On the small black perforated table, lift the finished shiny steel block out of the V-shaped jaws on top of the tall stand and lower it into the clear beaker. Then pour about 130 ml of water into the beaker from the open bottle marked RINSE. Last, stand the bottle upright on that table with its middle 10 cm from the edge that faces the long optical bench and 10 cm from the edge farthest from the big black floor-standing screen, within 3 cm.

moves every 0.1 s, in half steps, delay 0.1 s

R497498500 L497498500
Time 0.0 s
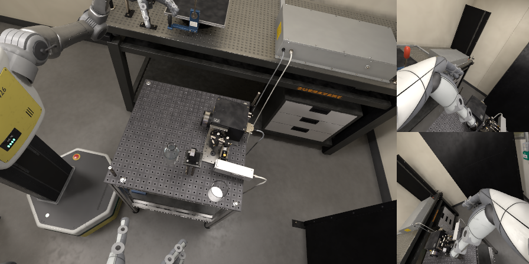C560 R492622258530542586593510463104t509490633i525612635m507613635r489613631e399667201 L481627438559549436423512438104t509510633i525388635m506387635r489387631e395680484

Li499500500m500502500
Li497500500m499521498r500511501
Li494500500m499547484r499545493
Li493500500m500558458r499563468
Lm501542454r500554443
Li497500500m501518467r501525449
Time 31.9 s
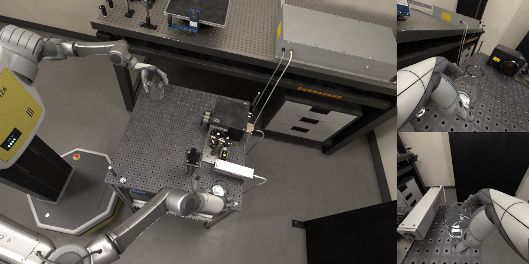C560 R547723305525580554590500457091t510497634i525605635m506605636r488605632e436671242 L472722438544565438418500443091t510502634i525395636m506396636r489395631e344705467

R478436457 L470438540e477462525
R479436458 L470440540
R482442461 L473446535
R485456469 L478456526
R488468478 L485466519
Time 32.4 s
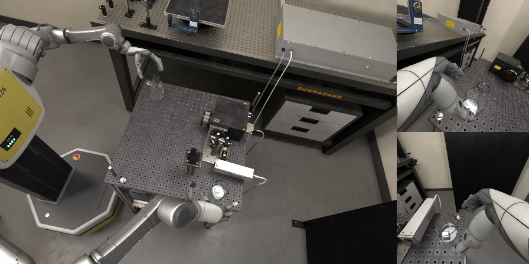C560 R542708295526580554590500457091t510497634i525605635m506605636r488605632e432661229 L464707448544565438418500443091t510502634i525395636m506396636r489395631e337695473

R493480487 L489480512
R497490494e503484497
Re504490501
hold
hold
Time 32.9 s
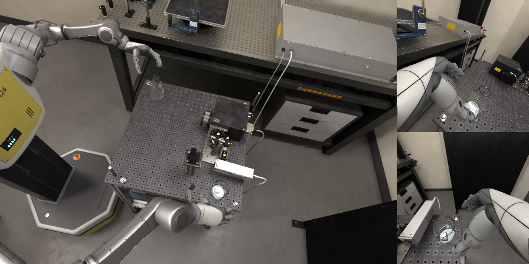C560 R541705293525580554591500457091t510497634i525605635m506605636r488605632e431657226 L463704450544565437418500443091t510502634i525395636m506396636r489395631e335692475

hold
L499498499
hold
hold
hold
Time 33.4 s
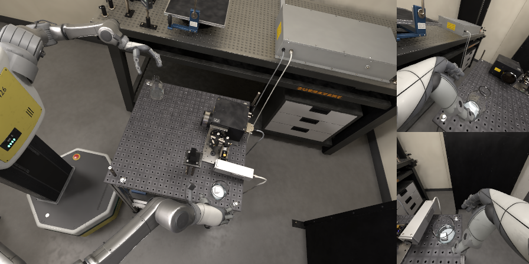C560 R541705293525580554591500458091t510497634i525605635m506605636r488605632e431657226 L463704450544565437418500443091t510502634i525395636m506396636r489395631e335692475

hold
hold
hold
hold
hold
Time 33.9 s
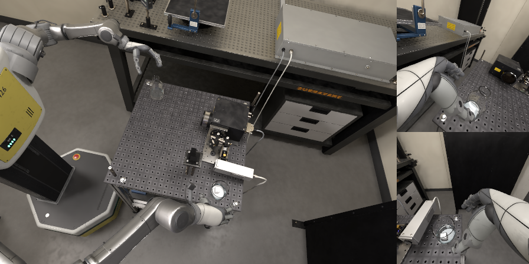C560 R541705293525580554591500458091t510497634i525605635m506605636r488605632e431657226 L463704450544565437418500443091t510502634i525395636m506396636r489395631e335692475

hold
hold
hold
hold
hold
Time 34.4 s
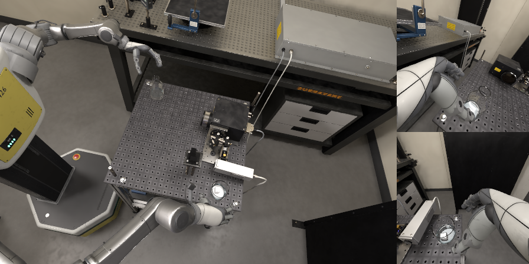C560 R541705293525580554591500458091t510497634i525605635m506605636r488605632e431657226 L463704450544565437418500443091t510502634i525395636m506396636r489395631e335692475

done
